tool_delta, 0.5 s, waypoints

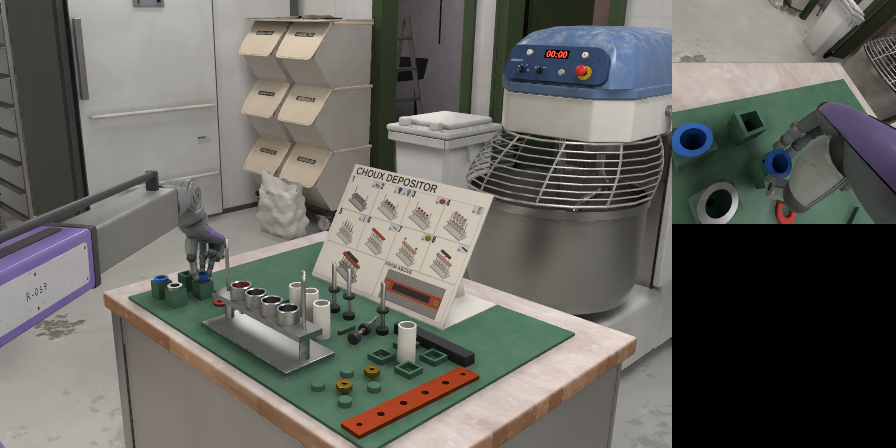R -310 583 1494, -3 100 -9, 31 9 95, 27, tips 16 25 122, 24 68 123, 7 68 123, -8 29 64, -18 31 57. Base. Camera 1550, 0 30 95, 100 0 0

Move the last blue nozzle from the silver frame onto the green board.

R500500503500500500487t500499500i500499500m500499500r499500500l499500500 B500500500
